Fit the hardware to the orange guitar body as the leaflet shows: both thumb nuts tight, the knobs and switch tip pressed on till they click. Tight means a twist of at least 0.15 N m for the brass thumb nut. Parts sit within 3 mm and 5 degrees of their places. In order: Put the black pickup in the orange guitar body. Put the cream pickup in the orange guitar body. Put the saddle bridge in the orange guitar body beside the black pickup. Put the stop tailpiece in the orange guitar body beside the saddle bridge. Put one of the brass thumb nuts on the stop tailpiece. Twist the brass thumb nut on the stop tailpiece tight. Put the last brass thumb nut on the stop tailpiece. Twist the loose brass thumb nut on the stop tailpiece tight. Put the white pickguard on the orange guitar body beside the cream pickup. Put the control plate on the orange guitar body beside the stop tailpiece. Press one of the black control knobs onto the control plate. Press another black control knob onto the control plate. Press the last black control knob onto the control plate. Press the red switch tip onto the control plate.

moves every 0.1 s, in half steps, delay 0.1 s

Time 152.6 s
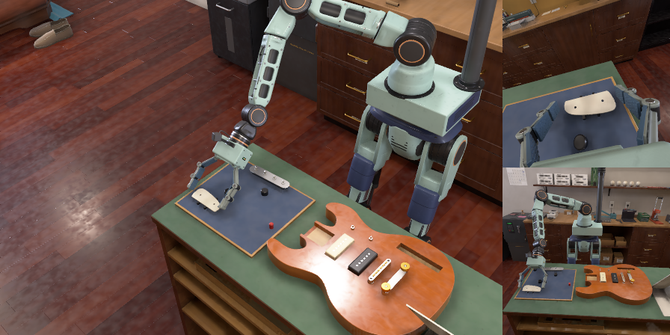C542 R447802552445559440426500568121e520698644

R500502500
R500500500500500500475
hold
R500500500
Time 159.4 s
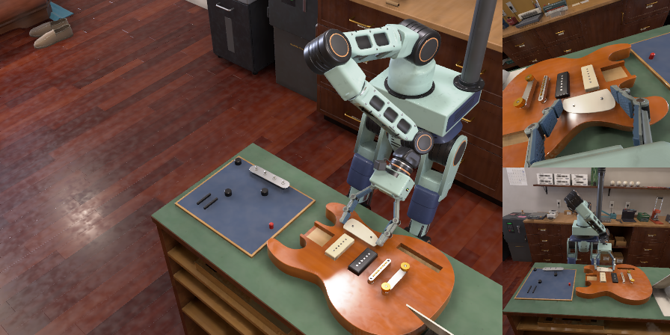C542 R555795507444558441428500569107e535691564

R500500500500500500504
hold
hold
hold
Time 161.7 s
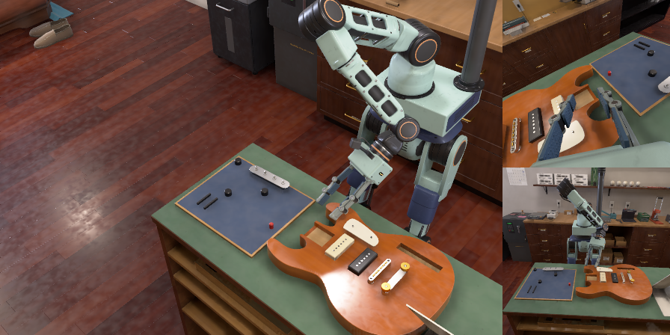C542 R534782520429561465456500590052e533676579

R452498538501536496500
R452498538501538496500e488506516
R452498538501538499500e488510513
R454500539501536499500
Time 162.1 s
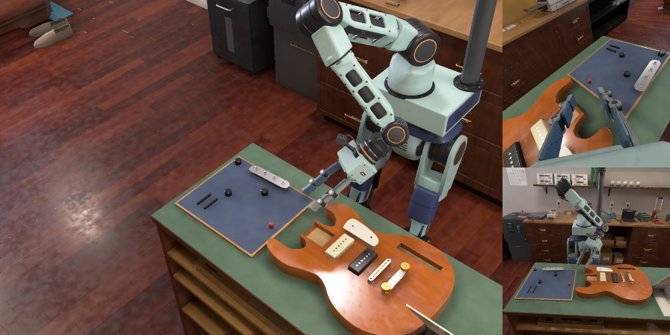C542 R523781529423563487483500599052e531677583

R454500542500536497500
R455500543500536497500
R455502543500536497500
R458502543500536497500e487512518
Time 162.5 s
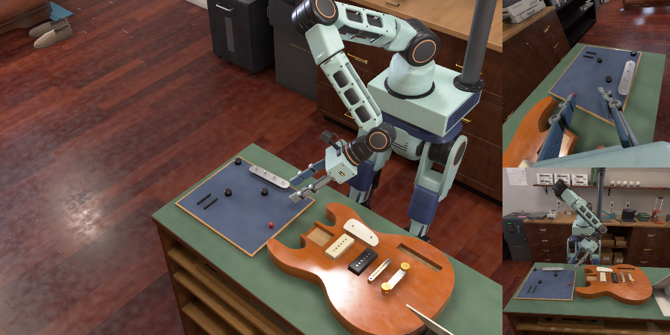C542 R513781538424565508511500599052e529678586

R460502547500538497500e485514519
R463504547500536497500e487510520
R466506550500536497500e488510519
R467506554499536499500e487510523
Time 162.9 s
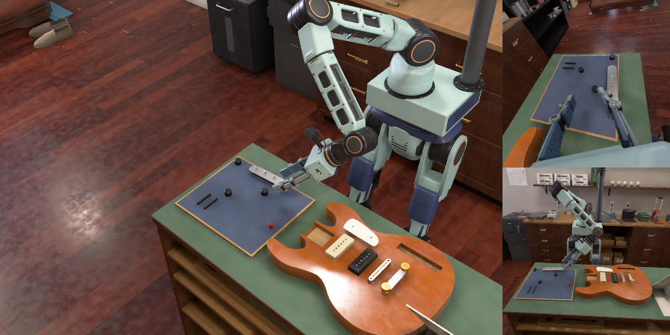C542 R504782548431567528538500593052e526680591

R469506564499534499500e487506532
R474508571499528499500e489502539
R485510567499520499500e493498540
R497508557500510500500e496496534
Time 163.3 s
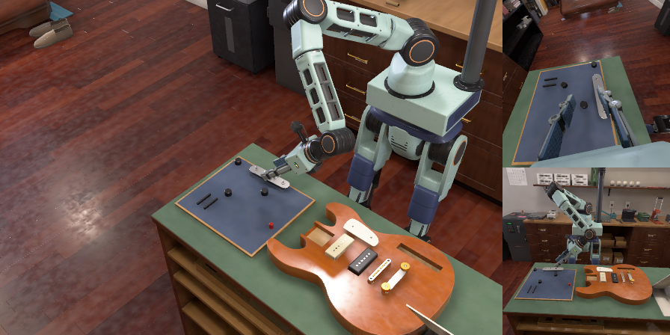C542 R497784561441568544560500580052e523681598

R503506541
R503504524
R502502510
hold
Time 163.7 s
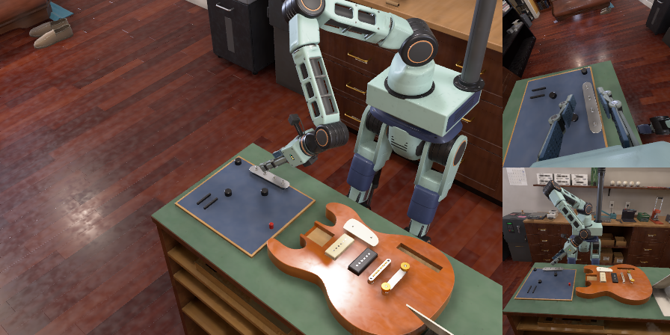C542 R497785571443568546563500577052e523680604

hold
hold
hold
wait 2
R492502506500500500468
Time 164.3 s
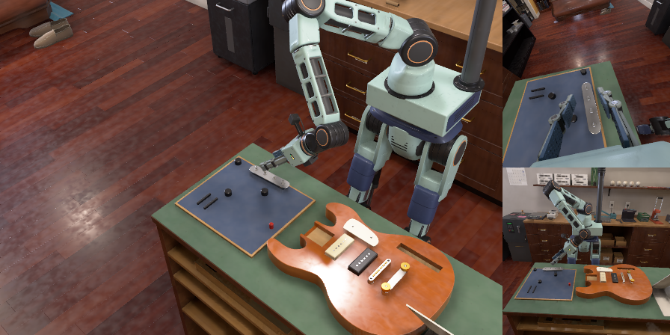C542 R497785571443568546564500577052e523680604

R482508514
R475522518
R474536517
R485542511
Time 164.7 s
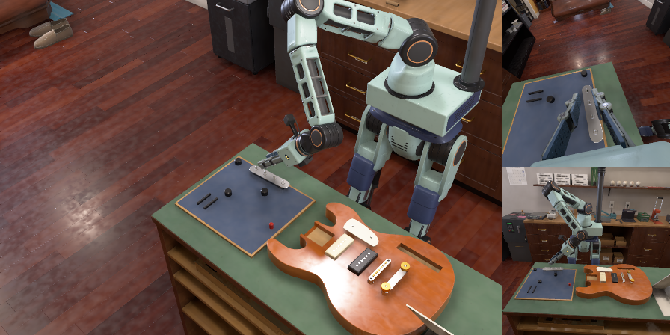C542 R493788574443568547564500577022e522681605

R496542504
R500532500500500500500e488528495
R501522499
hold
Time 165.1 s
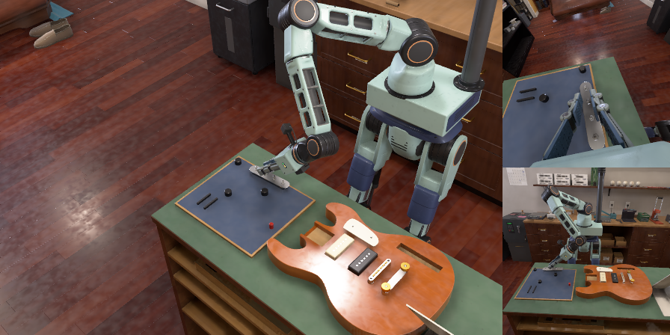C542 R492796575444568547564500577020e520687604

R500502500
hold
R500500500500500500480
hold
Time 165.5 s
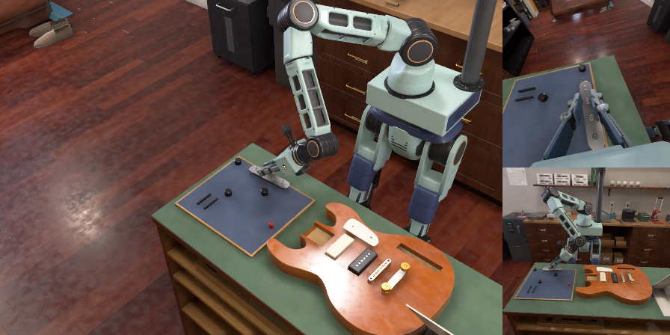C542 R492797575444568547564500577019e519688604

hold
hold
hold
hold
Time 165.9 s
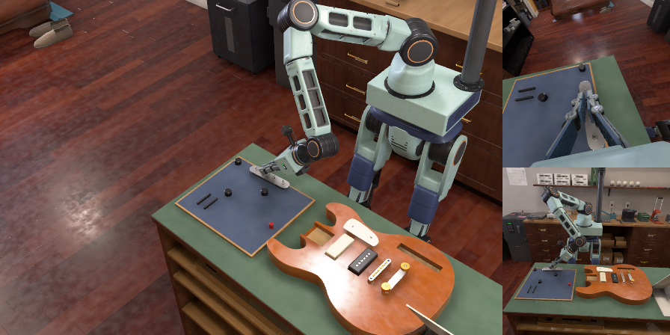C542 R492797575443568547564500577005e519688604

R500492500
R500482500
R500468500
R500454500
R500454500
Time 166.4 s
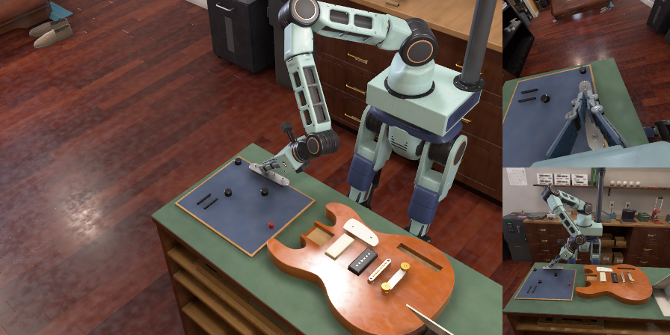C542 R492793575444568547564500577005e520685605

R500468500
R499482501
hold
hold
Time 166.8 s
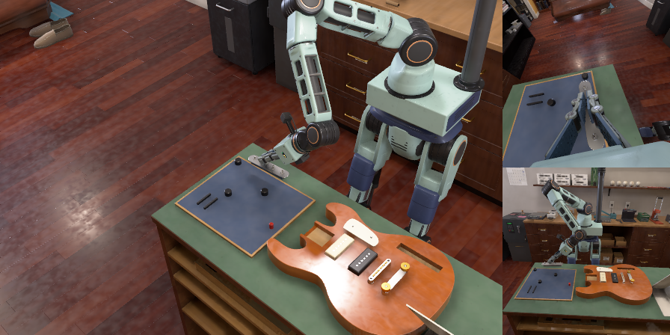C542 R492786575444568547564500577005e523679607

hold
R506498487e498506496
R514494472500498500500e499506486
R526488451500492500500e503502470
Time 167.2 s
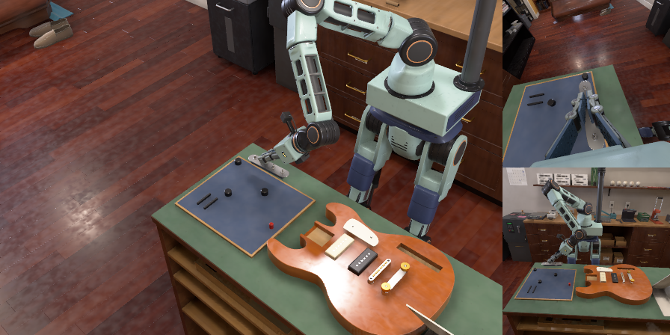C542 R492786574444568547564500577005e523680606

R538486434500482500500
R543488431500472500500
R542490438500466500500
R536492449500464500500e509486487
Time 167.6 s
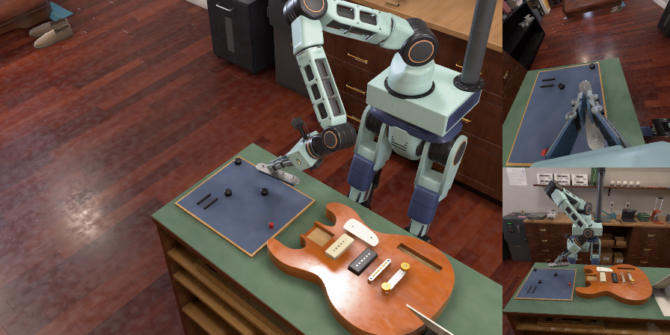C542 R500783561438568539553500585005e524679599

R532492456499464499500e508490494
R529494462499464499500e508486500
R529496465500462500500e508486500
R528496466500462500500
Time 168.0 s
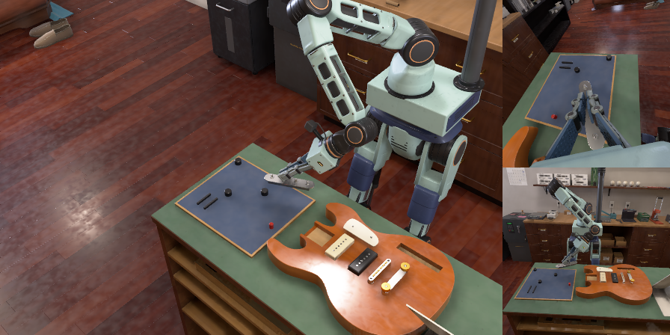C542 R507782551430568520528500596005e527676596

R529496465500464500500
R528496466500464500500
R528498466501464499500
R530496467500464497500
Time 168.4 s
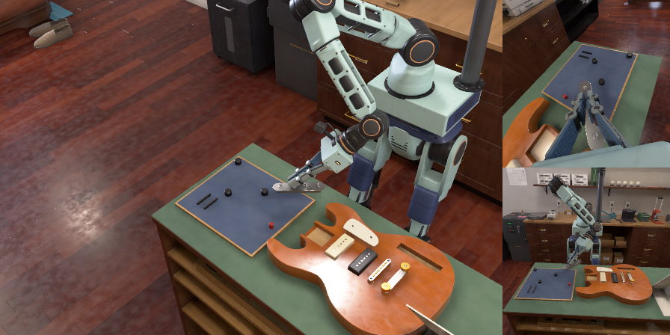C542 R514781543426568500500500600005e529673596

R531496466499462499500
R531498466500462500500e501494514
R531498466500462500500
R532498467499464499500
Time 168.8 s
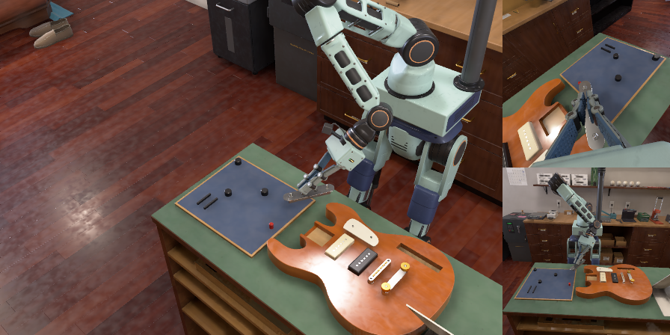C542 R520780536430568479472499596005e530670598

R531496469499464499500
R532498467500462500500
R532498467500462500500
R532498467499464499500
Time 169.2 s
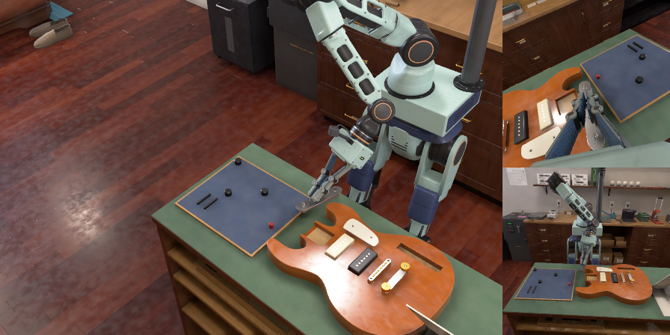C542 R527780528438568461446500584005e530668601

R534498469499464499500
R534498469500462500500
R533500470500462500500
R535500470499462499500
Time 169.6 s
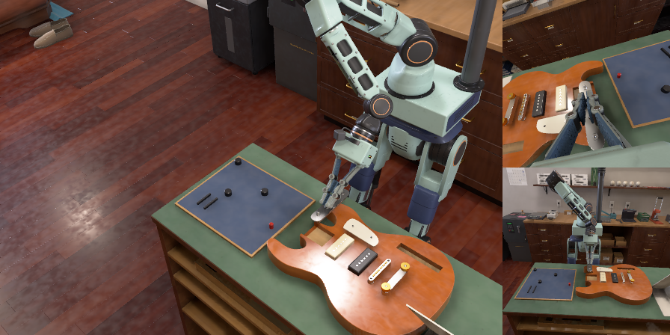C542 R535780521452568445425499566005e531667605

R535500470499462499500
R535498470500462500500
R534498471500464500500
R535500470499462499500
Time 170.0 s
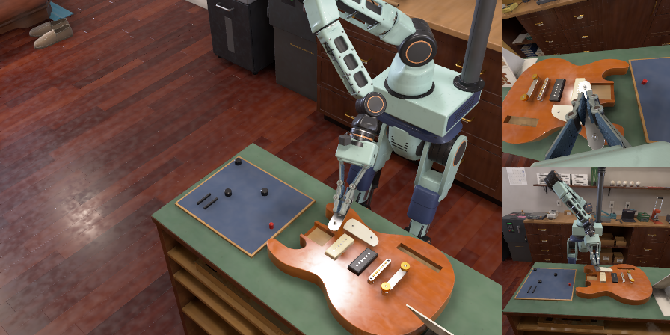C542 R543780514472568433408499538005e530667610

R534500471499462499500
R534500471499464499500
R535500470500464500500
R537500471500462500500
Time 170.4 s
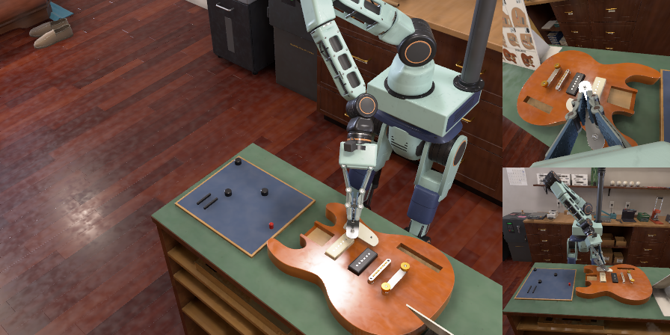C542 R550780508489568428401500515005e529668612

R537500474499462499500
R537502474499462499500
R537502474500464500500
R537502474500464500500
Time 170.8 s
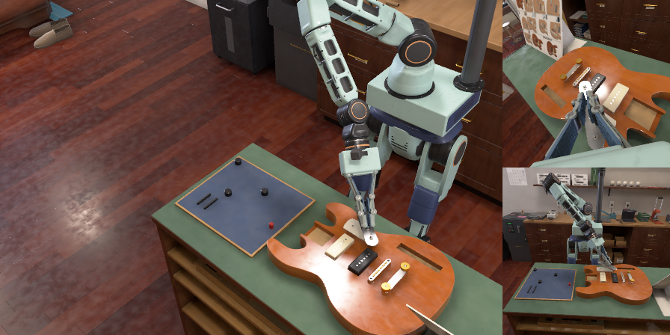C542 R558780502510568428401500486005e527671611

R537502474500464500500
R537504474499464499500
R540504474499464499500
R545504474500462500500
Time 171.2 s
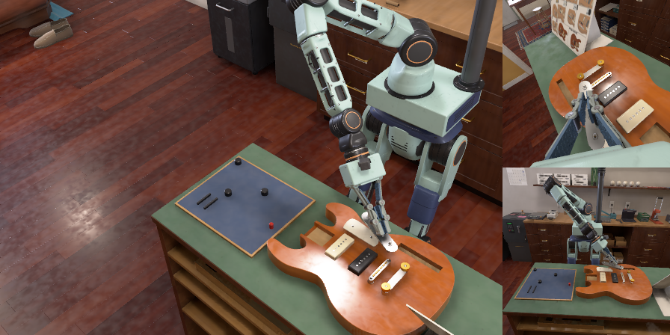C542 R567781496530568433409500459005e525675606

R551506471500462500500
R561512466500468500500
R569516465500472500500
R565516470499480501500
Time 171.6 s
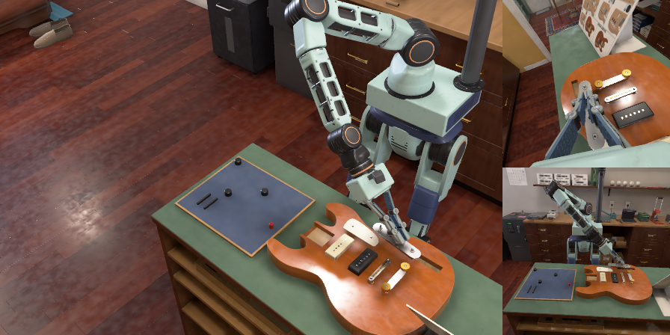C542 R580783489549568446425501433005e525682591

R554516479499490501500
R536512490
R522508496500500500500
R510504498
